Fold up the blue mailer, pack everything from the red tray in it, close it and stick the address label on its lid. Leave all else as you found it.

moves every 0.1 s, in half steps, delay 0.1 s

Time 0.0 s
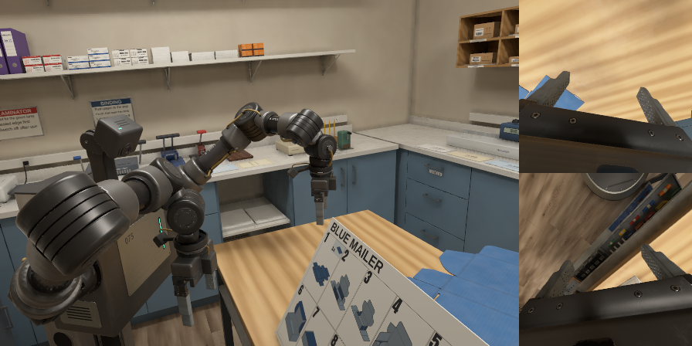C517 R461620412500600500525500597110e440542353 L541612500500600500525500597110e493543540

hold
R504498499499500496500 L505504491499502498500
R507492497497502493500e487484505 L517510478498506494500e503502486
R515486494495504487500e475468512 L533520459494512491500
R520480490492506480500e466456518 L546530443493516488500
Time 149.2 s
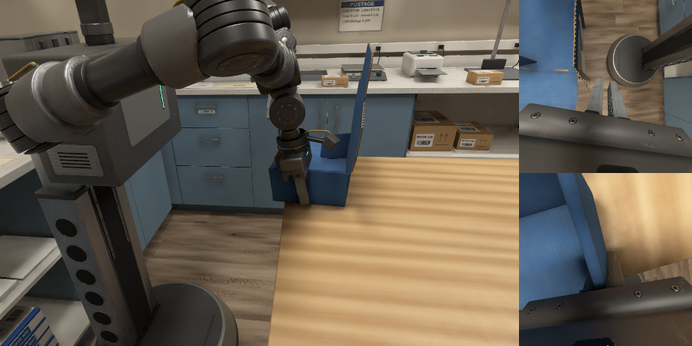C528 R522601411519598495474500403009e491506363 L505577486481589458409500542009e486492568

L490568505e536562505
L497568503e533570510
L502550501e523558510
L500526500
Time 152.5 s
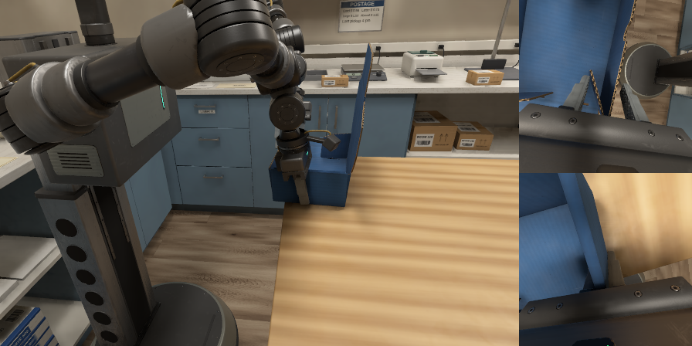C528 R522601411519598495474500403009e491506363 L516591462490591459403501525051e507506547

hold
L500500500500502500494
hold
L500500500499500502494
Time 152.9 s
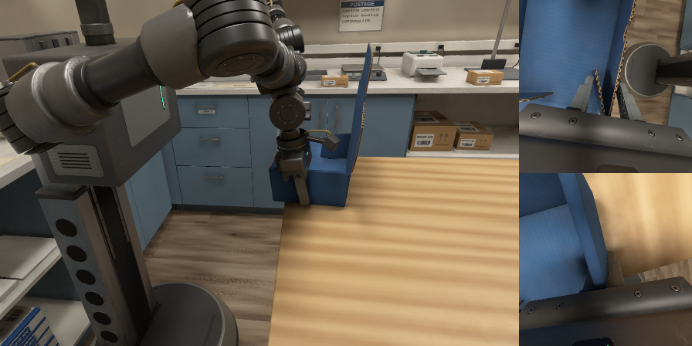C528 R522601411519598495474500403009e491506363 L516591462490591459403501525039e507506547

hold
L500500500500500500494
Le500492494
L500500500500500500494
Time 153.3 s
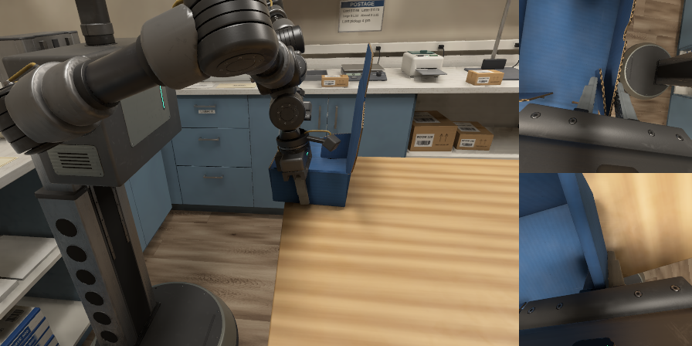C528 R522601411519598495474500403009e491506363 L516591462490590459403501525027e507506548

hold
L501500498500500500507
L504500501
L509500505500500500531
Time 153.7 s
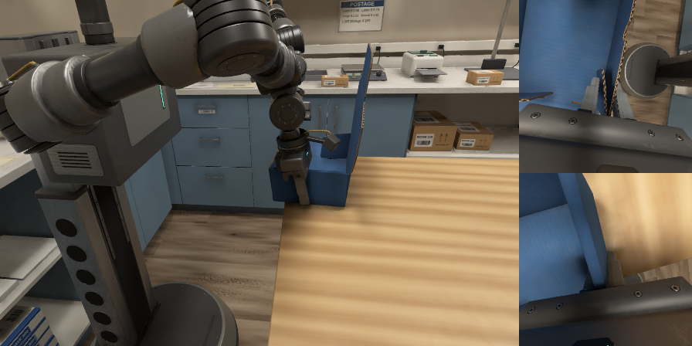C528 R522601411519598495474500403009e491506363 L516591462490591459403501525023e507505547

L514500515
L519498524500500500533
L518496537
L516496548502500501511
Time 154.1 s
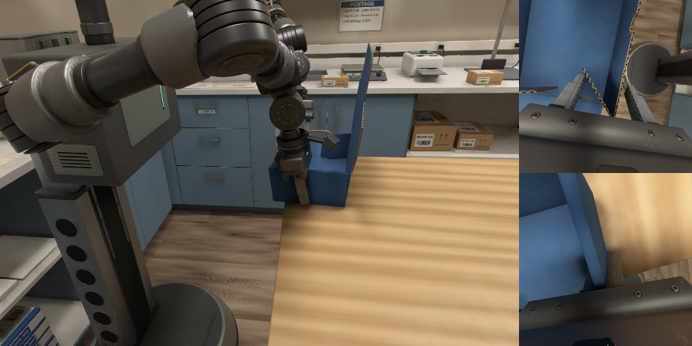C528 R522601411519598495474500403009e491506363 L519591465490590459403501525074e506505549

L514498560
L515498568500500500492
L516498561
L515498550500500500490
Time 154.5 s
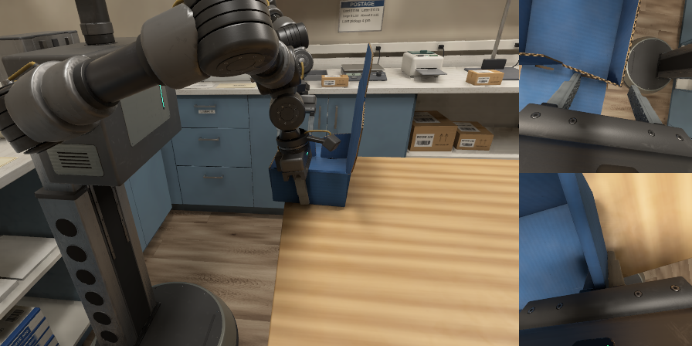C528 R522601411519598495474500403009e491506363 L522590477490590459403501525078e502506558

L514498533500496503500
L513500522501492508494e492498509
L513502519500484516500
L517502523497476521494
